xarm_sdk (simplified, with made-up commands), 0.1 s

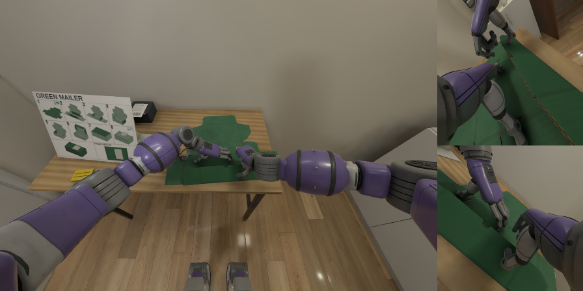R 446 -97 841, 13 4 -99, 95 26 14, 28, tips 16 17 106, 16 77 107, 6 44 74, -10 40 66. L 479 28 797, 5 -1 -100, -6 100 -2, 96, tips 15 37 106, 21 -129 107, 3 -131 108, -13 -131 104. Base. Head 0 52. Camera 111 0 1398, 62 0 -79, 0 -100 0
right.set_servo_cartesian([446.4, -96.7, 841.0, 172.1, -0.2, 105.4])
right.set_gripper_position(250)
right.move_thumb(16.0, 17.0, 106.5)
right.move_index(16.1, 77.0, 107.2)
right.move_middle(6.2, 43.5, 73.9)
right.move_ring(-9.7, 40.4, 65.6)
left.set_servo_cartesian([479.5, 28.1, 797.1, -179.1, 3.0, -176.5])
left.set_gripper_position(850)
left.move_thumb(14.9, 36.7, 105.9)
left.move_index(21.2, -129.4, 106.8)
left.move_middle(3.3, -130.6, 107.8)
left.move_ring(-12.6, -131.1, 104.3)
base.move(0.0, 0.0, 0.0)
head.move(0.0, 52.0)

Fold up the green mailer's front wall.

right.set_servo_cartesian([433.6, -99.7, 849.0, 171.6, -0.1, 104.9])
right.set_gripper_position(249)
right.move_thumb(14.7, 17.1, 106.4)
right.move_index(16.0, 77.1, 107.2)
right.move_middle(6.6, 43.5, 74.0)
right.move_ring(-9.7, 40.3, 66.2)
left.set_servo_cartesian([476.8, 30.2, 789.7, -179.9, 2.7, -177.0])
left.move_thumb(15.9, 33.7, 107.9)
left.move_index(21.3, -129.8, 107.0)
left.move_middle(6.6, -122.8, 111.9)
